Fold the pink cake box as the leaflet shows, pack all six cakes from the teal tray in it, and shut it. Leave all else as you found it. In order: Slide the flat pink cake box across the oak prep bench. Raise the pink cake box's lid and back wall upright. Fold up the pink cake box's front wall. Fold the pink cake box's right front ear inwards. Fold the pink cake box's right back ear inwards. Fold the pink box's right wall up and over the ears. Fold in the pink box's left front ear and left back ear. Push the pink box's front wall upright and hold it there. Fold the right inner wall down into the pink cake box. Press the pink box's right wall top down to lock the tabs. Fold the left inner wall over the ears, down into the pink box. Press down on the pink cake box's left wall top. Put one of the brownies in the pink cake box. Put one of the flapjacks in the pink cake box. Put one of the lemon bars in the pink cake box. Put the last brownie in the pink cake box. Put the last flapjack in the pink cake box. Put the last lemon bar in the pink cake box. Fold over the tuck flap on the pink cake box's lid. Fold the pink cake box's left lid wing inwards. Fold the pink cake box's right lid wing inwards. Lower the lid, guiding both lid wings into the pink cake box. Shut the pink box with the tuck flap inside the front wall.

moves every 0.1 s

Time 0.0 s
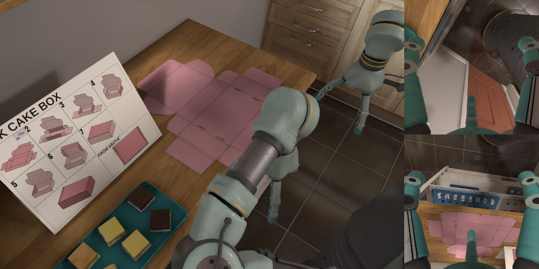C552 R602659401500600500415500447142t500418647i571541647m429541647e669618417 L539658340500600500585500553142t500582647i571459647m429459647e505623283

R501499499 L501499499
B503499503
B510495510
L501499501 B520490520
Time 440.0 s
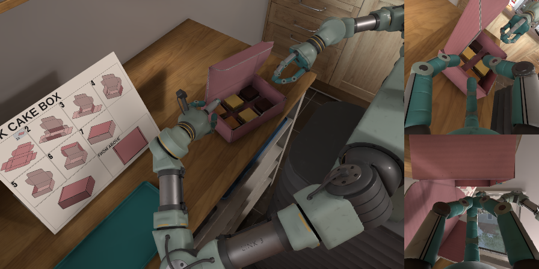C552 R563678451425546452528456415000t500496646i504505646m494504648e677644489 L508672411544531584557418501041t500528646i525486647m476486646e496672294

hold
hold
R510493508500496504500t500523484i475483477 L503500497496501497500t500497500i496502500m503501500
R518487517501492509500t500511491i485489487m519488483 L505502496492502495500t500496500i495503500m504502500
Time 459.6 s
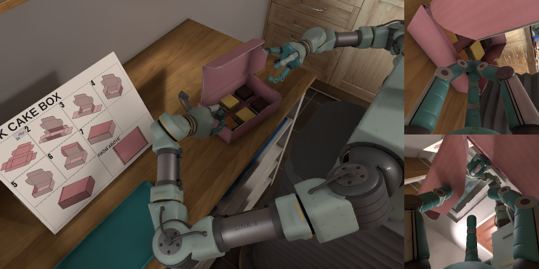C552 R558672457424500435564519426059t500459646i531518647m469518646e672662487 L516686414559550563534413536000t500509648i505501646m495501646e491668308

R512499512500496500500t500501500 L500496499
R513498514500494499500t500503500 L499490498
R513497516500493499500t500505500 L498484498
R511496516500492498500t500505500 L494480496501499499500
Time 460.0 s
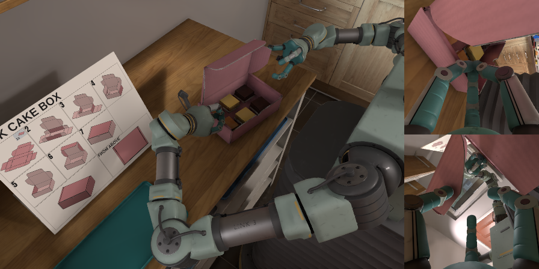C552 R562672462428501431568518429058t500461646i531518647m469518646e673660487 L515684414559550563534413537000t500508647i505500646m495499646e491667308

R507494514501492499500 L486480492502497498500
R500492513501491499500 L477482489503496497500
R494489514501490498500 L468484487504495497500
R489487515501489498500 L466486491504495497500
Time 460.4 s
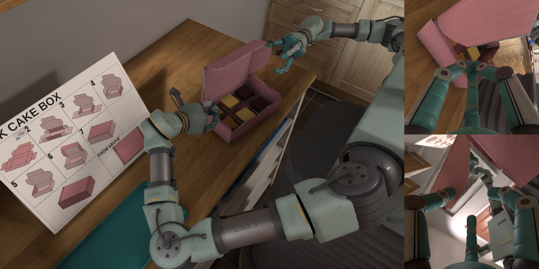C552 R564671466433502425574518435056t500464646i531518647m469518646e669660489 L510679412558548566531412536000t500508647i505500646m495499646e490665305

R487485516501489498500 L468485498
R487487514501490499500 L473485505502498498500
R488489511501491499500 L478486512
R487490506500492500500 L484488514
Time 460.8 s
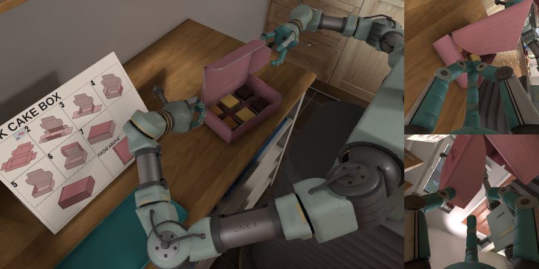C552 R559667471444504417582517445056t500464646i531518647m469518646e658661492 L499674412557544569528410534000t500508647i505500646m495499646e489663306

R485491502500492500500 L491492514
R483492497499492500500 L498494512
R482492493499492500500 L505496512
R484494492499494500500 L508497510
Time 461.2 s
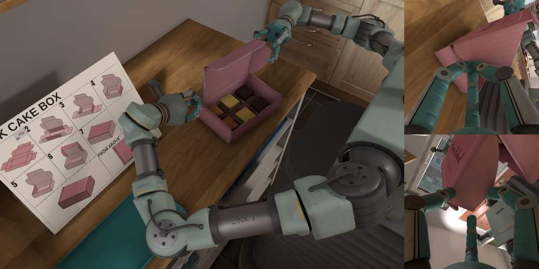C552 R554665471451503413586516452056t500464646i531518647m469518646e647662493 L497672416557544569527410534000t500508647i505500646m495499646e488661311

R490496494500496500500
L504499503
hold
Lt500477486i473513479m526512480
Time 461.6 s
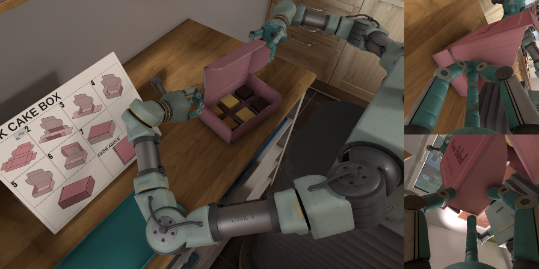C552 R552664470455503411588516456056t500464646i531518647m469518646e643662493 L499672418557544569527410534000t500508647i505499647m495499646e488662312

Lt500483490i480509486m519508487
R500498498 L501498499t500481489i478511484m521510485
R498495496497502499500 L504497501t500487493i484507490m514506491
R496493494495504497500 L507496502t500486493i483508489m516507490
R495493492496504498500 L510496502t500487493i484507490m514507491
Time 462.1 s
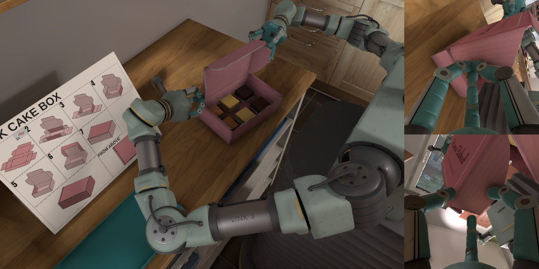C552 R551663469453502412588514454056t500464646i531518647m469518646e644663493 L499671419557544570527410534000t500508647i505499647m494498647e488662313

R497496490499502499500 L511497500t500486492i483508488m516508489
R498498489501501501500 L512498499t500484491i480510486m519509487
R499500489502500502500 L512499498t500482489i477512483m522511484
R498500489502500502500 L512500499t500480487i475513480m524512481
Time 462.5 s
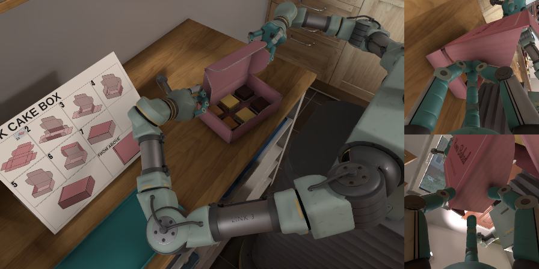C552 R550663467451502413587514452056t500464646i531518647m469518646e645663493 L503671419557544570527410534000t500508647i505498647m494498646e488662312

R498500489 L511500500t500478486i473515478m526514479
R497500489502500501500i500499500e497499501 L511500501t500476484i470516474m528515476
R496499488 L511500501
R497499488502500502500 L511500501m528515476
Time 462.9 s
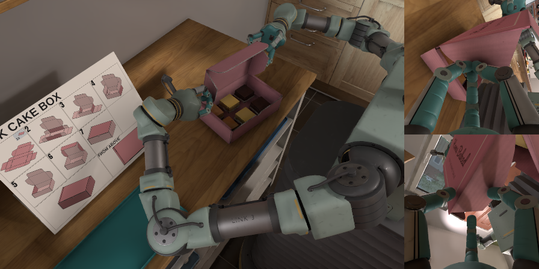C552 R549663464452502413587516452056t500464646i531518646m469518646e645663493 L505671420557544570527410534000t500507647i505498647m495498646e489663312

R498500488502500502500i501500500 L510500501
R498500490502500502500 L509500502
R498501491502500502500 L509500502
R500502492504500504500i501501501 L508502500
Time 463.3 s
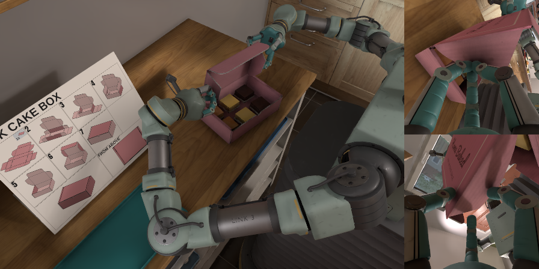C552 R548663461452504413586519453056t500464646i531517646m469518646e645664493 L509672421557544570527410534000t500507647i505498647m495498646e489664313

R502504491507500506500 L507504497
R505505491509500508500 L506507495
R506505491509500508500 L505507494
R505503493
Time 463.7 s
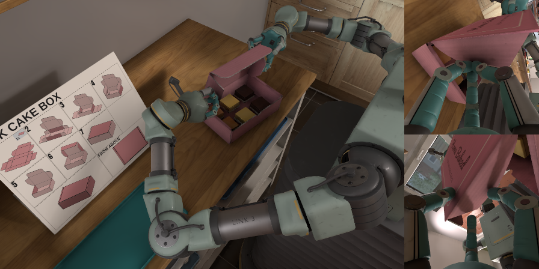C552 R549665459451507413585527455056t500463646i530519647m469518646e647664492 L510673420557544570527410534000t500507647i505498647m495498646e489665311

R503502495
hold
R501500497501500501500t500502500i502499500
hold
